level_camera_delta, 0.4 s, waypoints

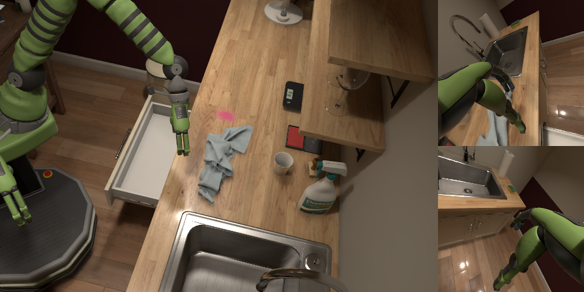R -444 954 527, 0 100 0, 54 0 -84, 118, tips 15 -28 141, 23 110 144, 6 110 144. L -36 1032 815, 0 100 2, -31 -2 95, 78, tips 15 12 145, 23 -81 144, 6 -81 144. Camera 2098, 8 79 61, 100 -10 0

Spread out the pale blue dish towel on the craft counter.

R500500500 L535520460502533500471t500483500i500513500m500513500
